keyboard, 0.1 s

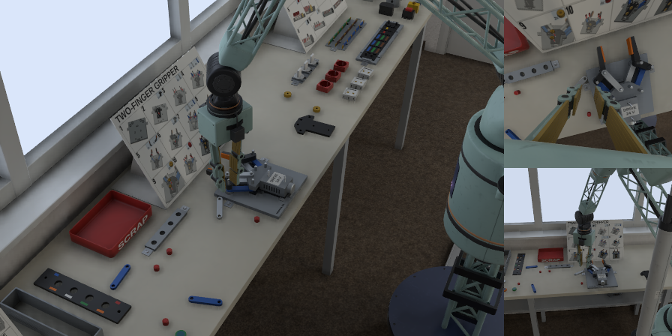R -63 1214 1382, 1 100 1, 78 -1 62, 34. Base. Camera 2105, 0 65 76, 100 0 0

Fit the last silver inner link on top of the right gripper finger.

> a4 f2 s9 e7
